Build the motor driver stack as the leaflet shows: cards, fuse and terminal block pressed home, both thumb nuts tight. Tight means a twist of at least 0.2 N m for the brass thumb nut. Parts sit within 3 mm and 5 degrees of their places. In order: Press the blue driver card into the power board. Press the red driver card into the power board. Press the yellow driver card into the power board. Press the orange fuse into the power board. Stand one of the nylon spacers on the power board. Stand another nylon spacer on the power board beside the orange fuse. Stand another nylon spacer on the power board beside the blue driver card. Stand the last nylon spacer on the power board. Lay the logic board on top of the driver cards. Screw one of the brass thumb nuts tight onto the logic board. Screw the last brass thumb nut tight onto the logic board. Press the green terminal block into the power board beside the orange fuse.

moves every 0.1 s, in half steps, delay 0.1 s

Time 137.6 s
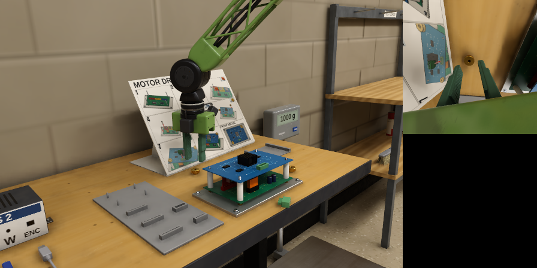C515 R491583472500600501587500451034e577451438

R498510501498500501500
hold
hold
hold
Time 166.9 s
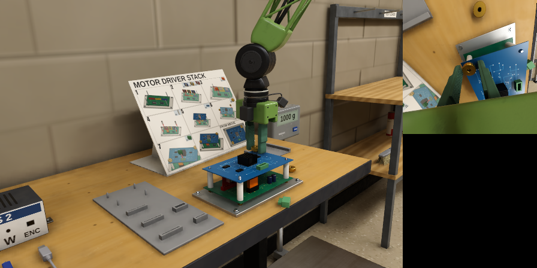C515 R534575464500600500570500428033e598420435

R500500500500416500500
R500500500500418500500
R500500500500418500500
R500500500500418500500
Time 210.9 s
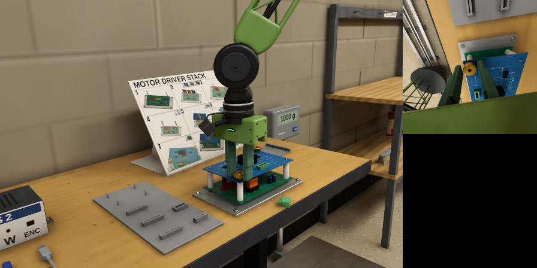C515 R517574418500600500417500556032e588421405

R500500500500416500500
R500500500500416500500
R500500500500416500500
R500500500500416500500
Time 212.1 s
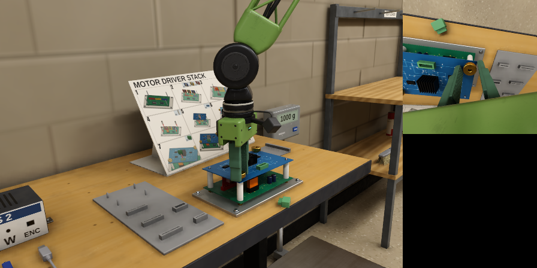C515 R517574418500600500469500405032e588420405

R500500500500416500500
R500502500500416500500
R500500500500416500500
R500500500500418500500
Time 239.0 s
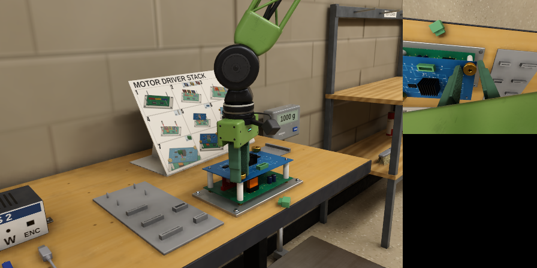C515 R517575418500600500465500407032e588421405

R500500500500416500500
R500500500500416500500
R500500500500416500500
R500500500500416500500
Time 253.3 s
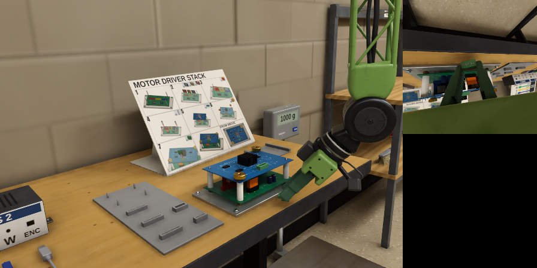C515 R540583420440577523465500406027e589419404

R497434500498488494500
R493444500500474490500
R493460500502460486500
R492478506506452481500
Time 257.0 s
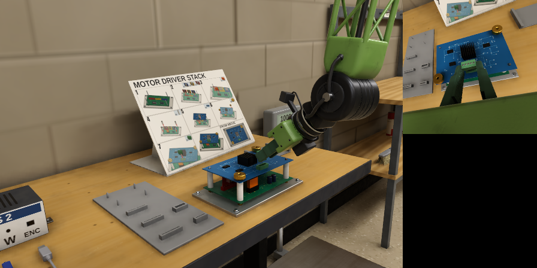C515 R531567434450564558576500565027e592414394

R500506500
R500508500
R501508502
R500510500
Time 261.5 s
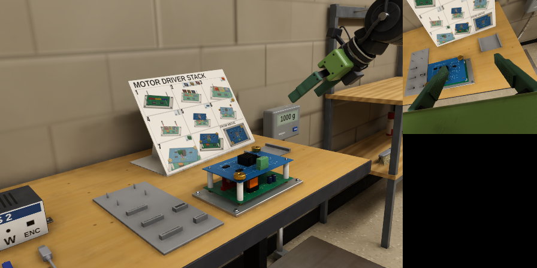C515 R563534455450564558576500565103e631384407

R500500500
hold
hold
hold
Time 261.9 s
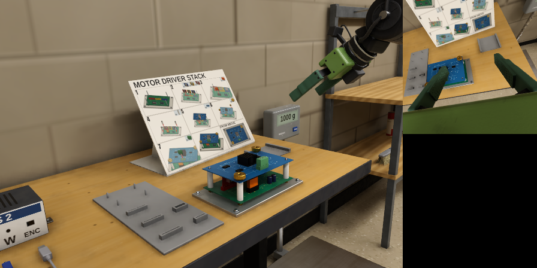C515 R563533455450564558576500565103e631384407

hold
hold
hold
hold
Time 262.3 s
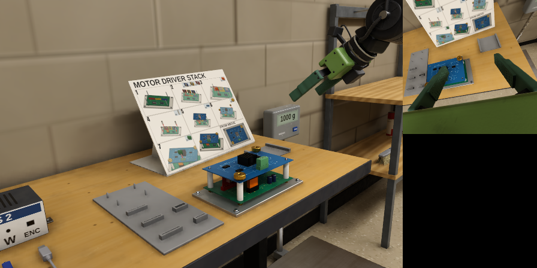C515 R563533455450564558576500565103e631384407

done
